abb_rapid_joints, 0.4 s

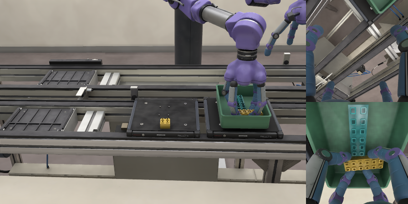R joints 67 -7 22 26 -101 16, 816 -183 70, 10 -4 -99, 93 36 8, 44, tips 0 -32 179, 45 4 181, 4 31 181, -26 5 180. L joints 60 -16 55 58 -156 145, 732 87 210, 0 0 -100, -37 -93 0, 195, tips 0 110 179, 110 0 179, 0 -110 179, -110 0 179. Camera 1652 -776 652, -83 28 -48, 34 94 -3
T_ROB_R: MoveAbsJ [67.3,-6.6,21.7,25.7,-100.9,16.2], vmax, fine, tool0;
T_ROB_R: g_MoveTo 43.6;
T_ROB_R: Set_thumb [0.0,-32.4,178.8];
T_ROB_R: Set_index [44.6,4.2,180.9];
T_ROB_R: Set_middle [3.8,30.7,180.6];
T_ROB_R: Set_ring [-26.2,5.3,180.5];
T_ROB_L: MoveAbsJ [59.6,-15.9,55.5,57.8,-155.7,144.8], vmax, fine, tool0;
T_ROB_L: g_MoveTo 195.4;
T_ROB_L: Set_thumb [0.0,109.8,178.8];
T_ROB_L: Set_index [109.9,0.0,178.8];
T_ROB_L: Set_middle [0.0,-109.9,178.8];
T_ROB_L: Set_ring [-109.9,0.0,178.8];

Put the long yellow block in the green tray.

T_ROB_R: MoveAbsJ [67.2,-6.6,21.7,25.5,-100.6,16.1], vmax, fine, tool0;
T_ROB_R: g_MoveTo 28.4;
T_ROB_R: Set_thumb [0.0,-22.5,174.3];
T_ROB_R: Set_index [35.6,7.9,177.9];
T_ROB_R: Set_middle [8.5,19.7,175.7];
T_ROB_R: Set_ring [-14.5,-3.9,175.0];
